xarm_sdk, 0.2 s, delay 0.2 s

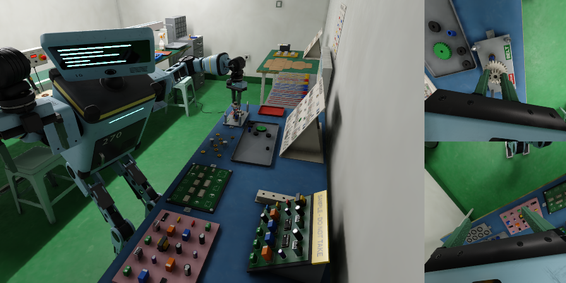R 378 -395 346, 0 0 -100, 0 100 0, 110. L 316 620 124, 1 -1 -100, -99 16 -1, 26. Base. Camera 1027 -575 682, -51 69 -51, 81 59 -2
right.set_servo_cartesian([378.2, -394.9, 345.5, -180.0, 0.2, -180.0])
right.set_gripper_position(850)
left.set_servo_cartesian([315.7, 619.7, 124.5, -179.4, -0.3, -99.4])
left.set_gripper_position(201)
base.move(0.0, 0.0, 0.0)

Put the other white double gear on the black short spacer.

right.set_servo_cartesian([378.4, -394.9, 345.1, -180.0, 0.1, -180.0])
left.set_servo_cartesian([300.4, 632.5, 110.7, -179.9, -0.2, -96.6])
left.set_gripper_position(0)
